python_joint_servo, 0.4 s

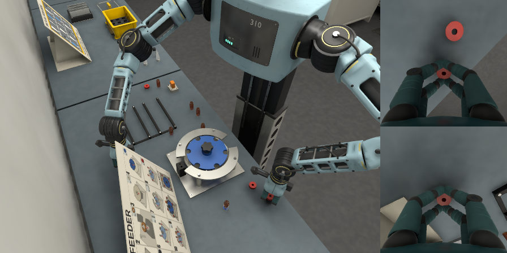R joints 58 27 -88 59 -109 64 1, 527 -196 872, 0 1 -100, -82 -57 -1, 0, tips 19 -4 130, 19 7 130, -19 2 128, -19 -5 130. L joints 64 72 -124 122 42 -50 85, 250 291 872, 0 0 -100, -97 -25 0, 0, tips 20 2 130, 19 -5 130, -19 -2 130, -19 5 129. Torso joints 878. Base. Camera 742 397 1753, -45 -47 -76, -70 71 -2
right.servo_j([1.014, 0.472, -1.540, 1.029, -1.896, 1.122, 0.019])
right.gripper.move(0.000)
right.move_thumb(0.019, -0.004, 0.130)
right.move_index(0.019, 0.007, 0.130)
right.move_middle(-0.019, 0.002, 0.128)
right.move_ring(-0.019, -0.005, 0.130)
left.servo_j([1.121, 1.261, -2.164, 2.132, 0.741, -0.871, 1.485])
left.gripper.move(0.000)
left.move_thumb(0.020, 0.002, 0.130)
left.move_index(0.019, -0.005, 0.130)
left.move_middle(-0.019, -0.002, 0.130)
left.move_ring(-0.019, 0.005, 0.129)
torso.move(0.878)
base.move(0.000, 0.000, 0.000)

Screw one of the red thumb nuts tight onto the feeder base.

right.servo_j([1.021, 0.480, -1.538, 1.045, -1.895, 1.133, 0.025])
right.move_thumb(0.019, 0.002, 0.127)
right.move_index(0.019, -0.004, 0.125)
right.move_middle(-0.019, -0.005, 0.125)
right.move_ring(-0.019, 0.005, 0.125)
left.servo_j([1.129, 1.277, -2.161, 2.150, 0.746, -0.882, 1.476])
left.move_thumb(0.019, -0.002, 0.129)
left.move_index(0.019, 0.001, 0.127)
left.move_middle(-0.019, 0.003, 0.127)
left.move_ring(-0.019, 0.000, 0.127)
